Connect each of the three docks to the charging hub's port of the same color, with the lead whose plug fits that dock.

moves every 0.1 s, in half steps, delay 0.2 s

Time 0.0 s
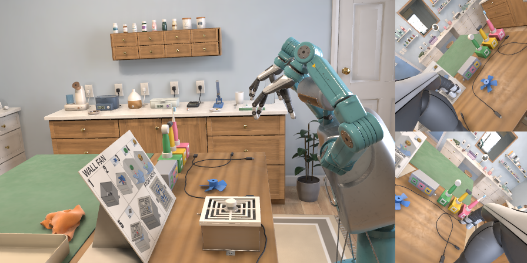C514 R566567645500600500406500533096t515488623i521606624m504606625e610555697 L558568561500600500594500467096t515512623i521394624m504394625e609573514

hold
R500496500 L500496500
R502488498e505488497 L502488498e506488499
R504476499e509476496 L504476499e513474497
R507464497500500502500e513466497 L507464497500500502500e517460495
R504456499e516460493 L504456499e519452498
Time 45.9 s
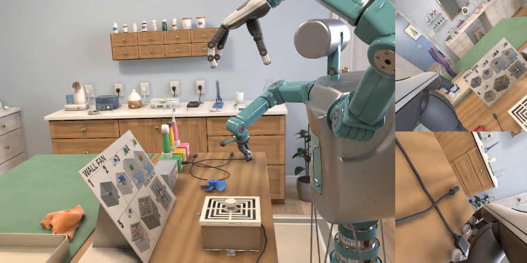C514 R551646677534594496512500599019t517523606i517571608m507543574e589569686 L521516473500600500599500486096t515512623i521394624m504394625e594512439

hold
hold
hold
hold
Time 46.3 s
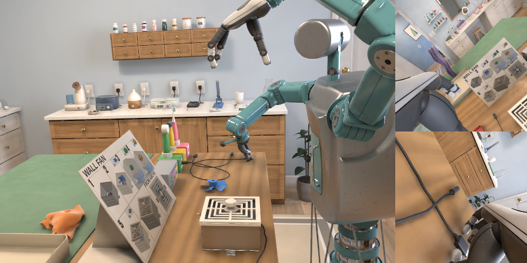C514 R551646677534594496512500599019t517523606i517570608m507543574e589569686 L521516473500600500599500486096t515512623i521394624m504394625e594512439

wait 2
Rt500503500i500498500
Rt501505500i501495500
hold
Ri500495500
Rt500502500i500495500
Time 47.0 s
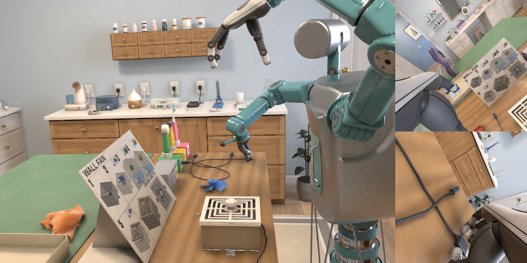C514 R551646677534594496512500599013t517527606i518567607m507543574e589569686 L521516473500600500599500486096t515512623i521394624m504394625e594512439

Ri501495500
Rt500502500i501495500
Rt500503500i500495500
Ri499500500
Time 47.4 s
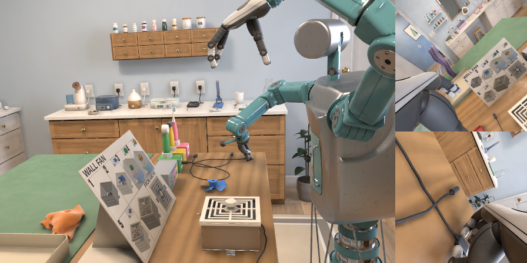C514 R551646677534594496512500599008t517529607i518561607m507543574e589569686 L521516473500600500599500486096t515512623i521394624m504394625e594512439

Rt500503498i500498498
Rt501507496i501494496m500500497
Rt501507496i502491496
Rt500503498i501495498m500500497
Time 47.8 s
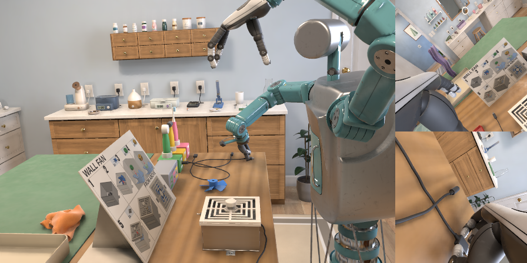C514 R551646677534594496512500599006t518531606i518561607m507543573e589569686 L521516473500600500599500486096t515512623i521394624m504394625e594512439

R500496500t500502499m500500497
R500490500m500500497
R498484501m500500497
R500478500m500500497
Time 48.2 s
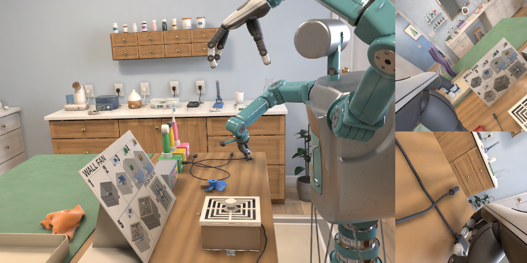C514 R551645677534594496512500599005t518532606i518561607m507543569e589569686 L521516473500600500599500486096t515512623i521394624m504394625e594512439

R500476500
R502476499m500500497
R500478500
R499482498
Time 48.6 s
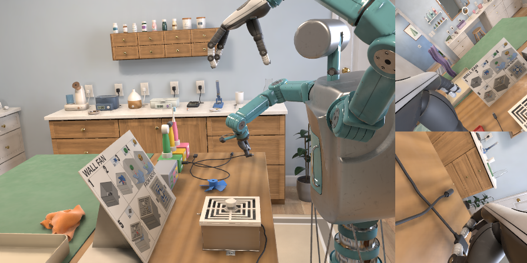C514 R551640677534594496512500599005t518532606i518561607m507543565e590568687 L521516473500600500599500486096t515512623i521394624m504394625e594512439

R499488498m500501499
R500496500500502500500
hold
hold
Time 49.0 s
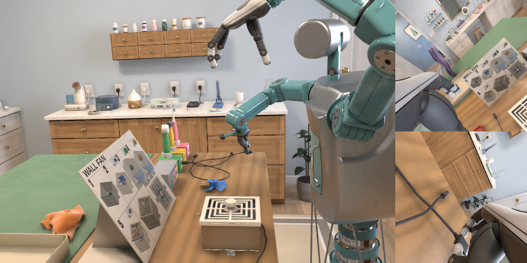C514 R551637677534594496512500599006t518532606i518561607m507544564e591567687 L521516473500600500599500486096t515512623i521394624m504394625e594512439

hold
R499482488500498500500t499504498i501493497
R495468474500494500500t499505497i501492496m500501499
R489474448500484500500t500507497i502490496e474490492
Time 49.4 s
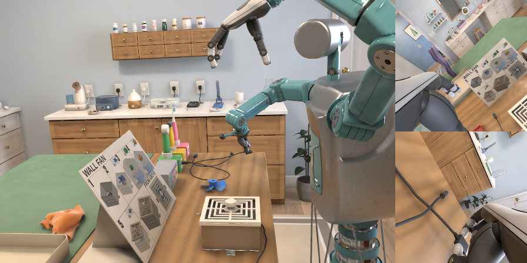C514 R551636676534594496512500599006t518532606i518561608m507544563e591567687 L521516473500600500599500486096t515512623i521394624m504394625e594512439

R484490425500472500500e453486483
R482500419500460500500e442480475
R483504423500452500500t500507496e444476474
R481502434500448500500e448472473
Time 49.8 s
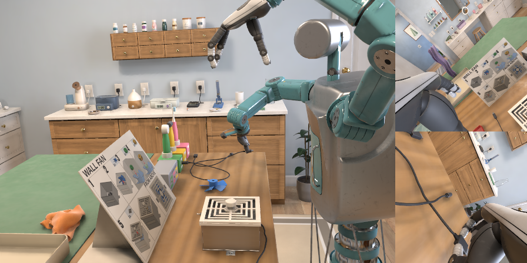C514 R548633663534594502494500600006t518532607i519560608m507545563e582564684 L521516473500600500599500486096t515512623i521394624m504394625e594512439

R480500443499448498500
R475496446499448498500
R473496450500448500500
R470492452498448501500
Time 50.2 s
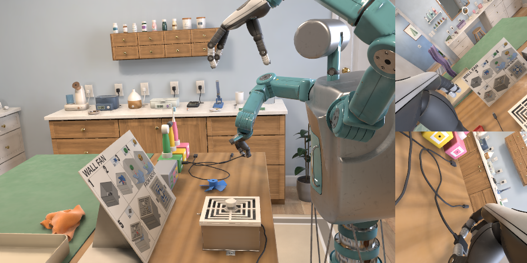C514 R543633651531594515457500591006t518532607i519560608m507545563e573560679 L521516473500600500599500486096t515512623i521394624m504394625e594512439

R470490455497448500500e481486484
R466488458500448500500e481484484
R464486462500448500500e486482488
R462486466500448500500e496488498
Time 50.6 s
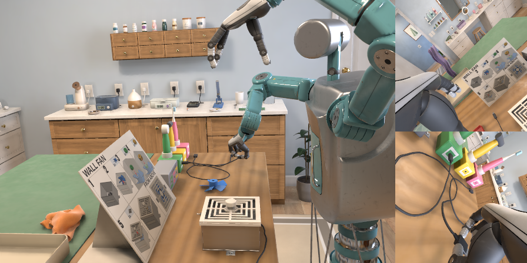C514 R537631642524594525427500568006t518532607i519560608m507545563e568558675 L521516473500600500599500486096t515512623i521394624m504394625e594511439

R462484468500448500500e503494500
R459486468498448501500e506490505
R459486468498448501500
R458488469500448500500t500508496i501490494
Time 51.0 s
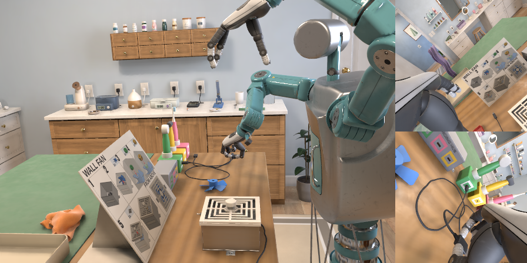C514 R528628635513594532407500537006t518532607i519560608m507545563e568555675 L521516473500600500599500486096t515512623i521394624m504394625e594512439

R459486471500448500500t501510495i502488493
R460490472500448500500t500508496i501489494
R459492471498448501500t501510495i502488493
R455494473498448501500t501512494i502486492e510488503
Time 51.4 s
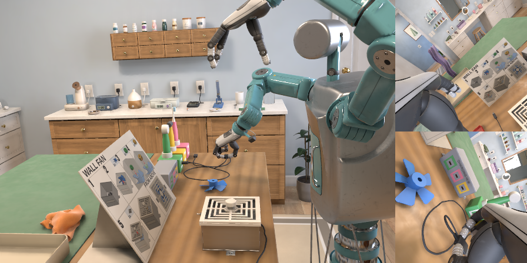C514 R519626629501594535400501500006t518532607i519560608m507545563e569553676 L521516473500600500599500486096t515512623i521394624m504394625e594512439

R455496473500448500500t501514493i503485491
R457496472500448500500t501515492i504483490
R456500470499448498500t501517490i504482488
R454500472497448500500
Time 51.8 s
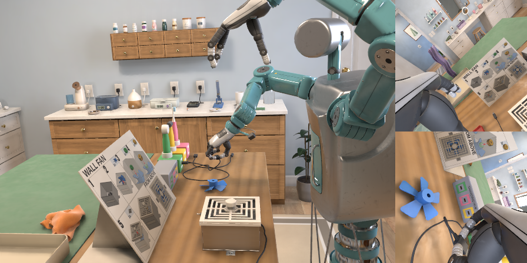C514 R509625623488593533407501464006t518532607i519560608m507545563e570551676 L521516473500600500599500486096t515512623i521394624m504394625e594511439

R455500473498448501500
R457500475500448500500
R455502473500448500500e480488483
R456504470500446500500e476500481
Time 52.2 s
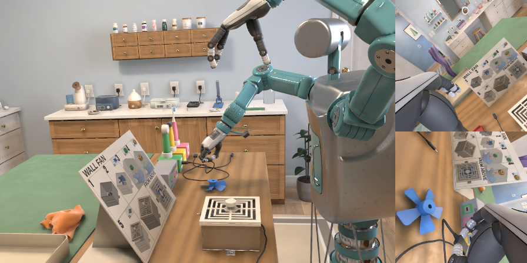C514 R500625618477594527427502432006t518532607i518560608m507545563e568549674 L521516473500600500599500486096t515512623i521394624m504394625e594511439

R459510468500446500500e471512477
R462514461498448501500e467514472
R466520453498448501500e461532467
R473530446498452501500
